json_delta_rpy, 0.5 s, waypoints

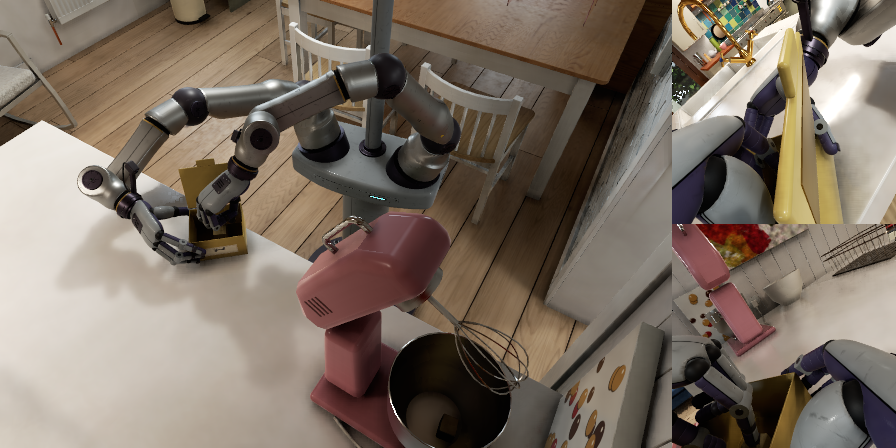R 599 -208 47, -49 75 -43, 84 55 0, 106, tips 17 -14 135, 28 116 137, 6 105 138, -17 105 134. L 556 -170 53, 2 -2 -100, -85 53 -3, 9, tips 16 -30 137, 25 -74 138, 5 -36 99, -11 -31 88. Camera 1096 345 902, -58 -25 -78, -39 92 0

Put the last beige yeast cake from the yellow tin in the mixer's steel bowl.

{"right": {"position": {"x": -0.1, "y": 0.1, "z": -0.2}, "rotation": {"roll": -0.2, "pitch": 0.1, "yaw": 0.0}, "grip": 0.88, "thumb": {"thumb_x": 0.3, "thumb_y": 10.1, "thumb_z": 2.7}, "index": {"index_x": -0.1, "index_y": -3.6, "index_z": 1.2}, "middle": {"middle_x": 0.0, "middle_y": -4.6, "middle_z": -0.2}, "ring": {"ring_x": 0.1, "ring_y": -1.5, "ring_z": 0.1}}, "left": {"position": {"x": 8.6, "y": -8.1, "z": -1.7}, "rotation": {"roll": -0.3, "pitch": 0.3, "yaw": 0.3}, "grip": 0.21, "thumb": {"thumb_x": -0.1, "thumb_y": 9.4, "thumb_z": 0.2}, "index": {"index_x": 0.2, "index_y": -7.5, "index_z": -0.1}, "middle": {"middle_x": 0.0, "middle_y": 0.0, "middle_z": -0.4}, "ring": {"ring_x": 0.0, "ring_y": 0.0, "ring_z": 0.3}}}
